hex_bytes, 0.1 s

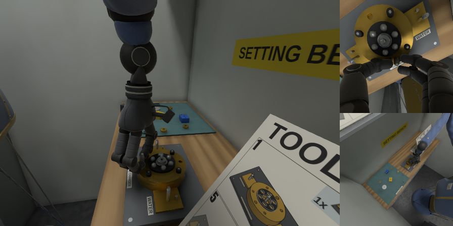R -67 274 332, 0 100 -5, -36 -5 -93, 13, tips 0 -19 158, 15 18 161, -15 14 159. Camera 328, 2 37 93, 100 -5 0

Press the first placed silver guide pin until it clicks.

800800800800800800EB380080080080080080080080880D
